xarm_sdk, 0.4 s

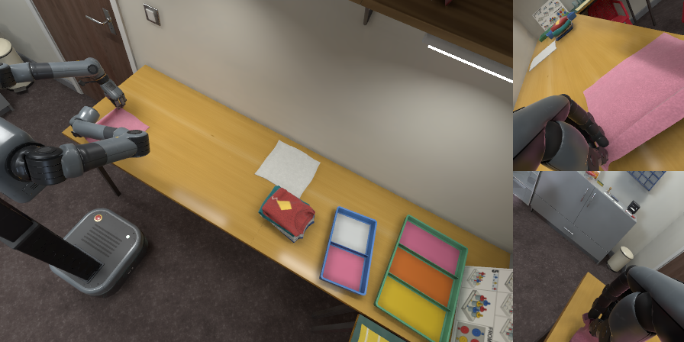R 374 146 874, 0 4 -100, 3 100 4, 0, tips 16 44 121, 24 58 125, 6 56 125, -13 51 121. L 601 141 873, 0 6 -100, 1 100 6, 0, tips 18 -45 121, 25 -59 125, 6 -58 124, -13 -53 121. Base. Camera -48 -911 2115, 48 16 -86, 48 -87 11
right.set_servo_cartesian([374.3, 146.4, 873.7, 177.4, 0.1, 178.6])
right.set_gripper_position(0)
right.move_thumb(16.3, 43.7, 121.0)
right.move_index(24.5, 57.8, 124.8)
right.move_middle(5.6, 56.2, 124.5)
right.move_ring(-12.9, 50.5, 121.4)
left.set_servo_cartesian([600.5, 140.5, 873.3, 176.7, -0.2, 179.6])
left.set_gripper_position(0)
left.move_thumb(17.9, -44.5, 120.7)
left.move_index(24.6, -59.2, 124.7)
left.move_middle(5.6, -57.8, 124.2)
left.move_ring(-13.1, -52.8, 121.3)
base.move(0.0, 0.0, 0.0)

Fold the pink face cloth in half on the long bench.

right.set_servo_cartesian([373.5, 115.4, 894.0, 172.0, 0.2, 178.5])
right.move_thumb(21.9, 72.1, 105.3)
right.move_index(22.5, 35.7, 114.7)
right.move_middle(5.6, 44.8, 119.3)
right.move_ring(-13.1, 50.4, 120.9)
left.set_servo_cartesian([598.7, 110.1, 895.3, 169.8, 0.0, 179.7])
left.move_thumb(22.0, -72.6, 104.8)
left.move_index(22.6, -36.3, 114.7)
left.move_middle(5.6, -46.7, 119.1)
left.move_ring(-13.1, -52.3, 121.3)
